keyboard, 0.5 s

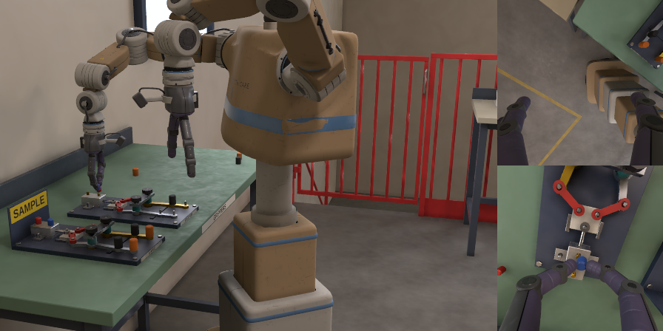R -433 528 1690, 0 100 0, -9 0 -100, 11, tips 0 -12 146, 0 15 146. L -133 319 1167, 0 100 0, -35 0 94, 126, tips 0 75 146, 0 -74 147. Base. Camera 1472, 0 27 96, 100 0 0

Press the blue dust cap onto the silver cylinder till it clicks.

R> d2 f4 w3 i3 j4 x11
